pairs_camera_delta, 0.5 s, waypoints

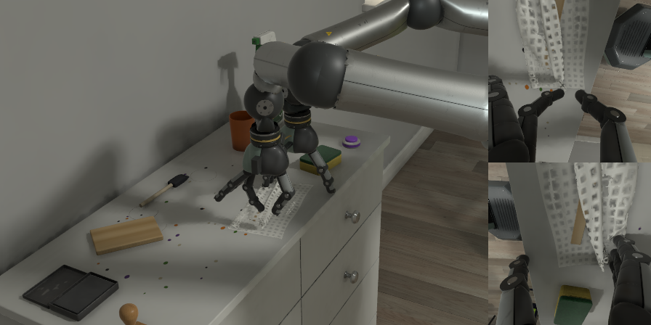R 127 44 1567, 6 89 45, -90 -14 40, 126, tips 0 -76 145, 23 74 146, 0 73 147, -23 74 146. L 49 90 1397, 5 89 46, 90 16 -41, 16, tips 0 18 145, 23 -101 131, 0 -16 147, -23 -103 129. Camera 776, -5 -89 -45

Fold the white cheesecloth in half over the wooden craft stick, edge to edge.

R: position x=+1 y=+4 z=+3 thumb thumb_x=+0 thumb_y=-1 thumb_z=+0 index index_x=+0 index_y=+0 index_z=+0 middle middle_x=+0 middle_y=+0 middle_z=-1 ring ring_x=+0 ring_y=+0 ring_z=+0 | L: position x=+0 y=+0 z=+0 grip=+1 thumb thumb_x=+0 thumb_y=+0 thumb_z=+0 index index_x=+0 index_y=-2 index_z=-2 middle middle_x=+0 middle_y=+0 middle_z=+0 ring ring_x=+0 ring_y=+0 ring_z=+0
